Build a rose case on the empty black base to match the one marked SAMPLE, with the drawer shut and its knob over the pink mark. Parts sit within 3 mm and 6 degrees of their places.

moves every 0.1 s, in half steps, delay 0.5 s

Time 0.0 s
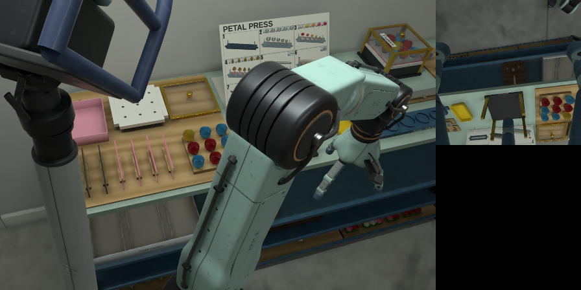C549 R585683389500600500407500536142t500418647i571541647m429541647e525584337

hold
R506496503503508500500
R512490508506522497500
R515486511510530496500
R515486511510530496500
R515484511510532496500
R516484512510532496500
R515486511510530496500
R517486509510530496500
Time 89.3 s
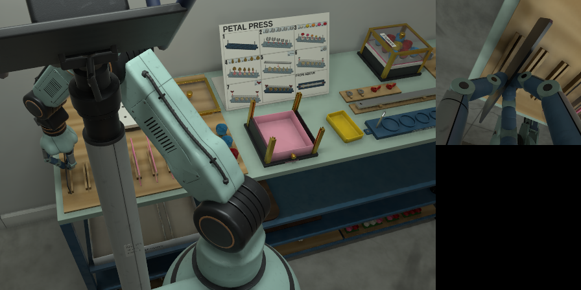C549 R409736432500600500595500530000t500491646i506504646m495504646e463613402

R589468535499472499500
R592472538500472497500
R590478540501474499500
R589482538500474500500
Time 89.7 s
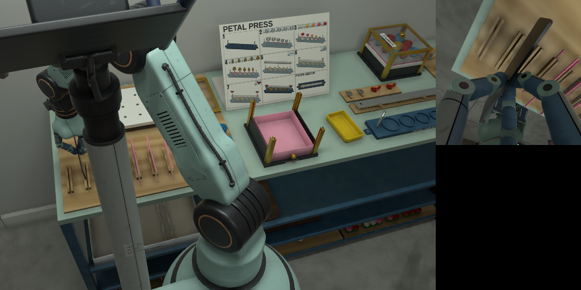C549 R421723436500600500592500540000t500491646i506504646m495504646e473604400

R593484537499474499500
R593484537500474497500
R590486540500474497500
R587486539501476499500
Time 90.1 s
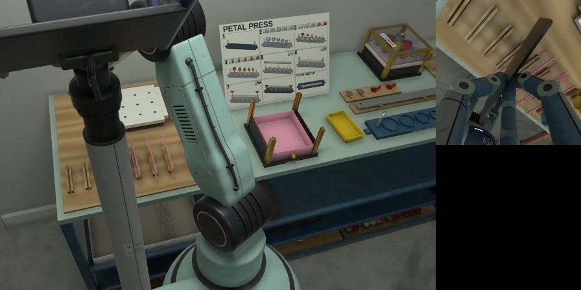C549 R440716444500600500581500558000t500491646i506504646m495504646e486597399

R589486538501474499500
R593486537499472499500
R593490537499472499500
R592494538500470500500
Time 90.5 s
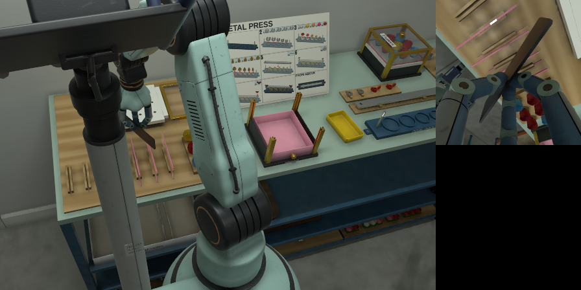C549 R463712454500600500566500575000t500491646i506504646m495504646e498592399

R592496541500468500500
R590496542500468500500
R590496542500468500500
R589496541501468501500
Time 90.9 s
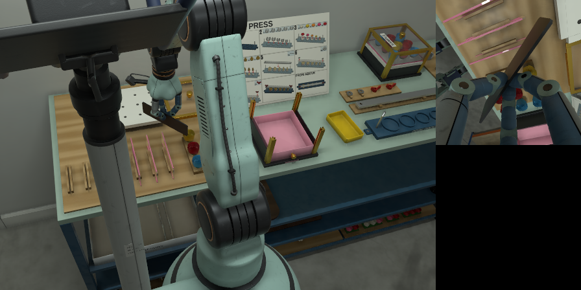C549 R482710462499600499550501586000t500491646i506504646m495504646e505591400

R587496539500470500500
R587496539500470500500
R587496542499468501500
R587498545499468501500
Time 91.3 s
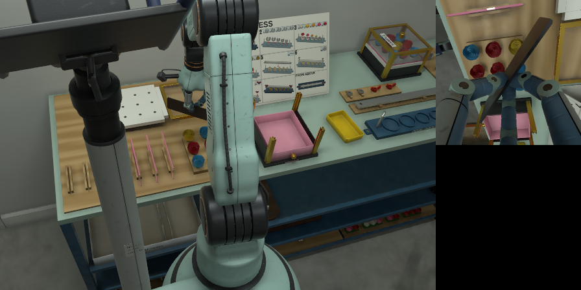C549 R500709470498600499531502595000t500491646i506504646m495504646e510592403

R587500542500468500500
R587500539501468501500
R585498539501470501500
R583496543500472500500
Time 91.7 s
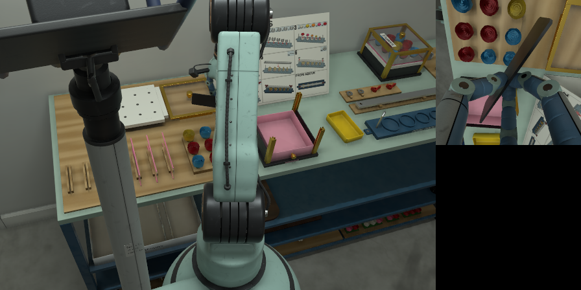C549 R519708480497600498508502600000t500491646i506504646m495504646e516595409

R583502543500478500500
R583512541500486500500
R575522535
R567528531501498499500
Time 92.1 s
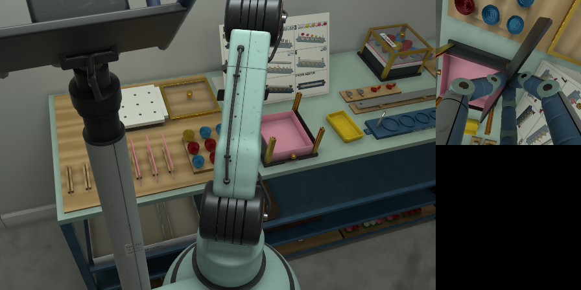C549 R538708489496600497484503599000t500491646i506504646m495504646e524601417

R548524523
R532518514
R515508508
hold
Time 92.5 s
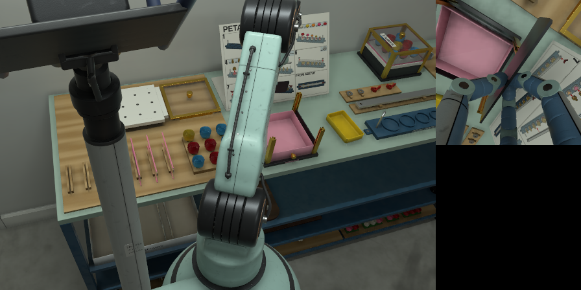C549 R556709498496600496470503595000t500491646i506503646m495504646e533609425

hold
hold
R501502501
R501504504
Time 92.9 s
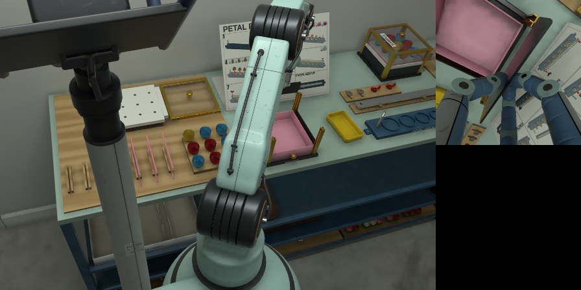C549 R565714503496600496469503595000t500491646i506503646m495504646e539617430

R501504504500502500500
hold
hold
R500502500
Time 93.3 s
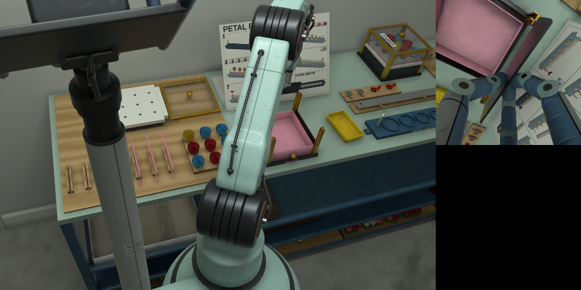C549 R565714503496600496470502595000t500491646i506503646m495504646e539617430

R501504501
R501504501
R503504500
R503504500500500497500
R501506501
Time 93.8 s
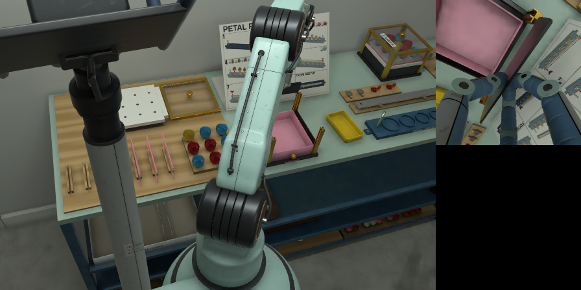C549 R565714504496600496470502595000t500491646i506503646m495504646e540618431

R499508501500500500500
R500508500
R501506499
R503504500
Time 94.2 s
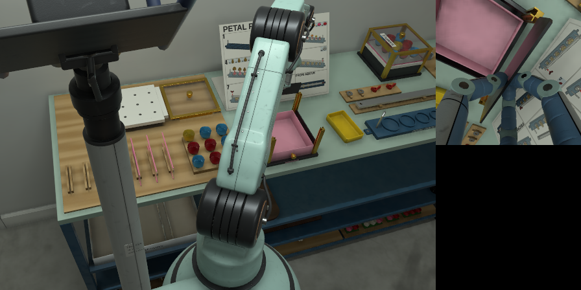C549 R566715504496600496470502595000t500491646i506503646m495504646e540619431

R504502502
R503504500
R501508499500500497500
R501510499
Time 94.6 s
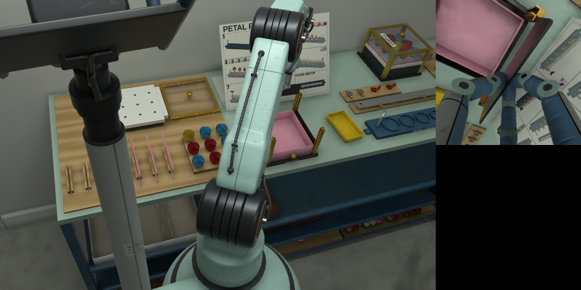C549 R566717504497600496470503595000t500491646i505503646m495503646e540619432

R500508500502500496500
R500508500
R500508500
R501510499500500497500
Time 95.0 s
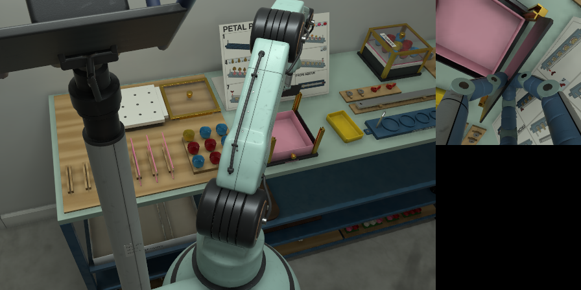C549 R566717504497600496470503595000t500491646i506503646m495504646e540620432

R503510500502500496500
R501510501
R500510500500500497500
R500512500
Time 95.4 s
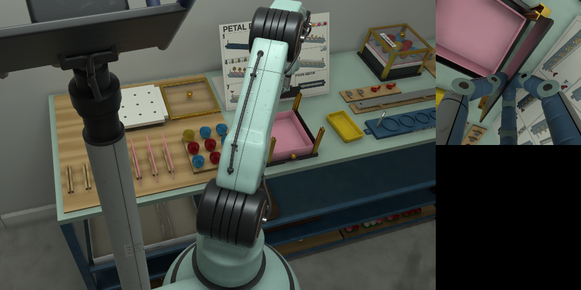C549 R566719504499600497471503596000t500491646i506503646m496504646e539620432

R501512501
R503512500
R501512499
R500512500
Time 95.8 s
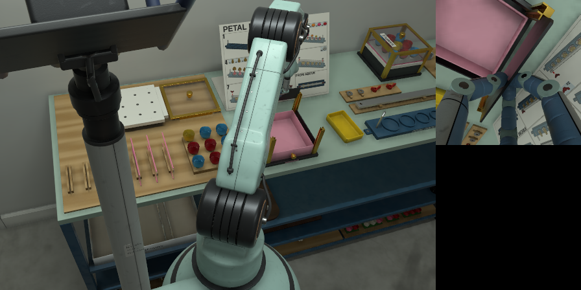C549 R566721504501600498471503596000t500491646i506503646m496504646e539620432

R501512501
R501512501
R500512500
R500512500
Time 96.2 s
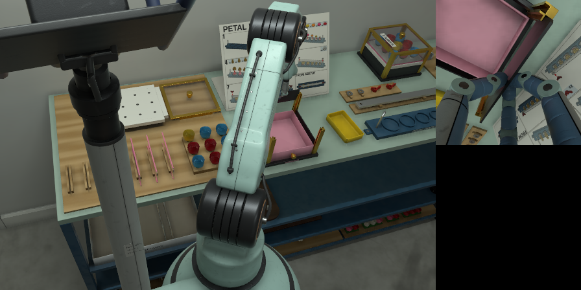C549 R566724504502600497471503596000t500491646i506504646m496504646e539621433

R500512500
R500512500
R500512500
R500510500
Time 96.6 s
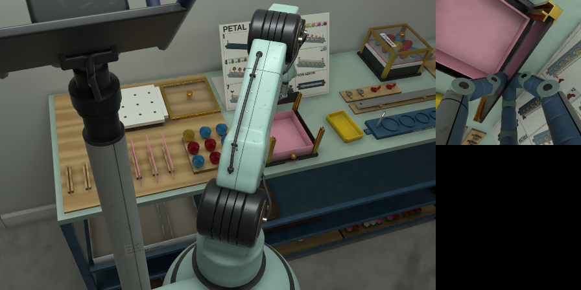C549 R566726504502600497471503596000t500491646i506503646m496504646e539622434

R500510500
R501512501
R501512501
R500512500
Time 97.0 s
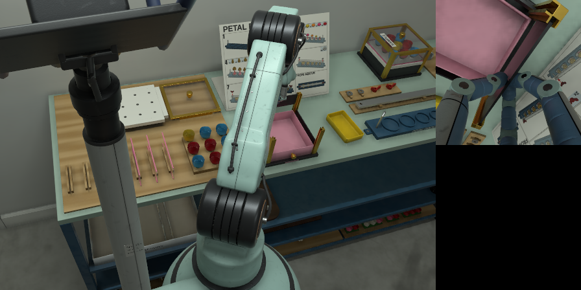C549 R566729504502600497471503596000t500491646i506504646m495504646e539623434

R501512499
R503512500
R503510500
R503510500
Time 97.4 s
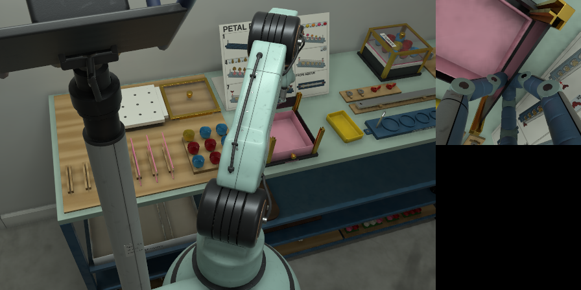C549 R566731504502600497471503596000t500491646i506504646m496504646e539624435

R503512500
R501512501
R501512501
R501512501
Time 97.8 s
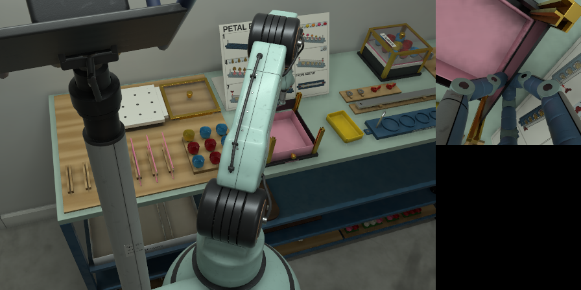C549 R566734504502600497471503596000t500491646i506504646m496504646e540626436

R501510499
R501510499
R501512501
R501512501
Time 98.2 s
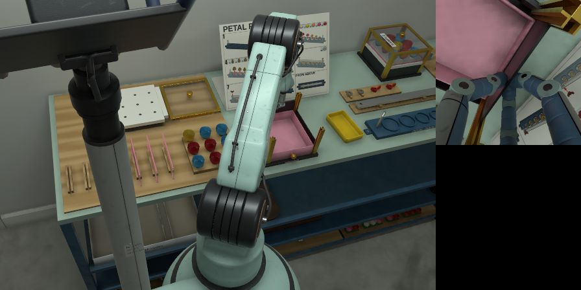C549 R566736504502600497471503596000t500491646i506504646m496504646e540627437

R501512501
R500512500
R500508500
hold
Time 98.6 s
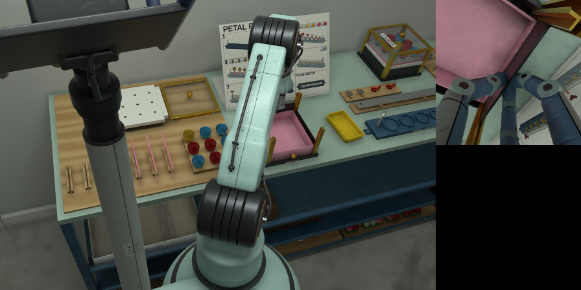C549 R566738504502600497471503596000t500491646i506504646m496504646e540628437

hold
Rt500513493i485491489m515491489
Rt500502499i497498499m503498499
Rt500498500i501501500m499501500
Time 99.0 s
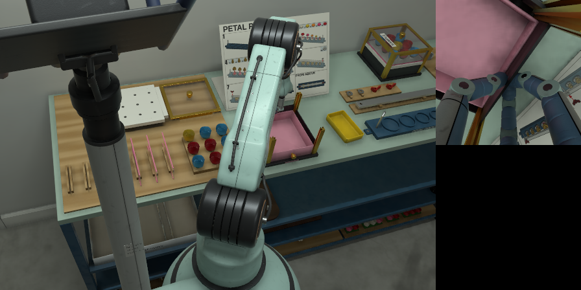C549 R566741504502600497471503596000t500491646i506503646m495504646e540630438

Ri501500500m499500500
hold
hold
Rt500495500i505503500m494503500
Rt500494500i506503500m493503500
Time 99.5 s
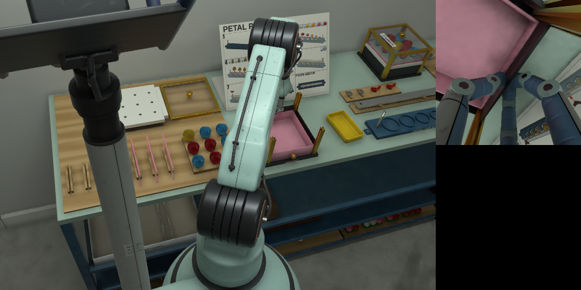C549 R566741504502600498471503596001t500489646i506504646m495504647e540629438

hold
Rt500500501
R501498499t500499500i503502500m496502500
R501496499
R500492500i503501500
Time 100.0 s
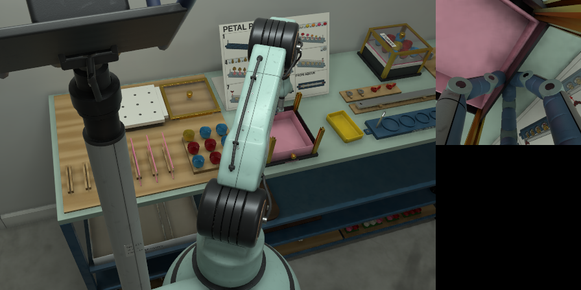C549 R566741504502600498471503596008t500485646i509506646m491506646e540630438

R499484501t500499500i502501500
R500472503t500498500i503501500m498501500
R500458503
R500444497t500496500i503502500m497502500
